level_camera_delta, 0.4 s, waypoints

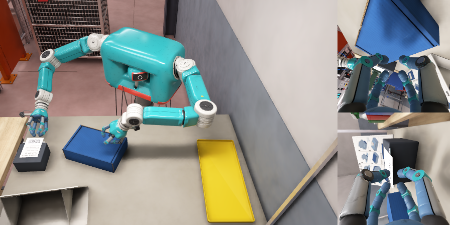R -581 982 818, 9 26 -96, 69 68 25, 23, tips 0 -18 123, 18 0 123, 0 18 123, -18 0 123. L -210 898 736, -58 81 7, 76 57 -31, 30, tips 0 22 123, 22 0 123, 0 -22 123, -21 0 123. Base. Camera 1061, 5 70 72, 100 -7 0

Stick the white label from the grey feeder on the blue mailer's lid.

R501502487500500500501t500500500i501500500m500501500r500500500 L500500500500500500501t500500500i500500501m500500500r500500500 B500500500
